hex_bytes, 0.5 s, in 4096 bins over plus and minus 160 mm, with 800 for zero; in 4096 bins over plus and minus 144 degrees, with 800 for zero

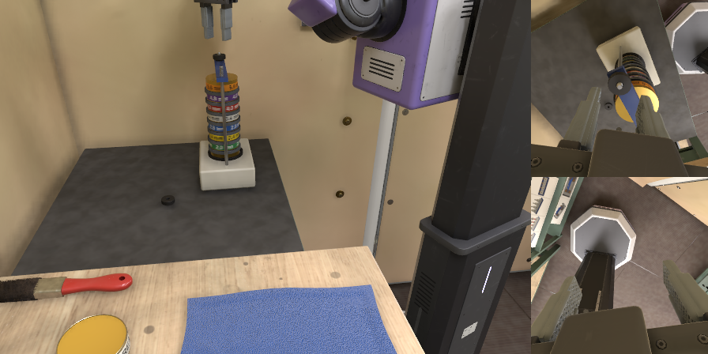R 312 213 1107, 0 100 0, 66 0 75, 94. L -120 201 1079, 0 100 0, 88 0 -48, 42. Base. Camera 1339, 0 49 87, 100 1 0

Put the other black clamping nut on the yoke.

8057FD8048008008000007F58067FF8008008008DA7FE800867
